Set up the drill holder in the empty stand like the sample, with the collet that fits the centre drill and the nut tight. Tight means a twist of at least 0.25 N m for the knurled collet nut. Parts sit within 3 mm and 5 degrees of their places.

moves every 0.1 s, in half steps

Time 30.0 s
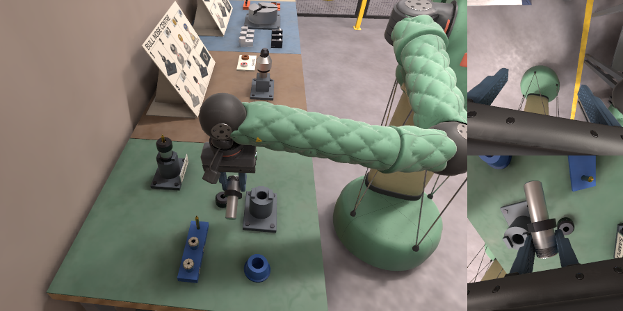C543 R497642376511599507401510514032e615615379 L666599347499600501407499537110e791568338

R511474504521490502500
R511476504519490505500
R511480504519490505500
R511480504521490504500
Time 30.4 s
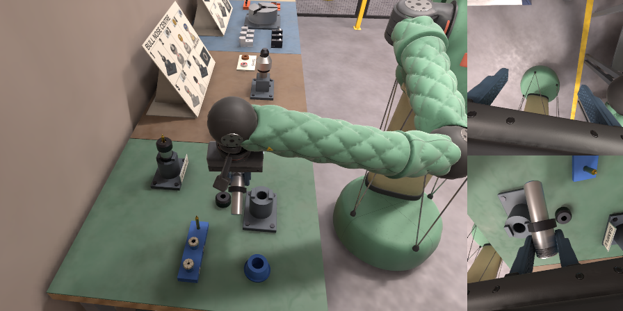C543 R499638377507597523400506507032e617618379 L666599347499600501407499537110e791568338

R509480505521490504500
R509482505521490504500
R509484505521490504500
R509484505521490502500
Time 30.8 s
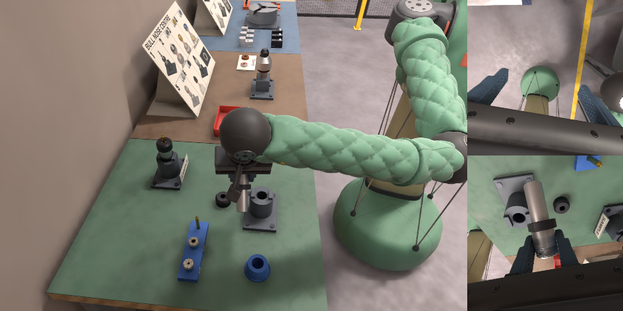C543 R501635377502592539400502500032e620622379 L666599347499600501407499537110e791568338

R509484505521490502500
R509486505521490504500
R511486504521490504500
R511484506521490504500
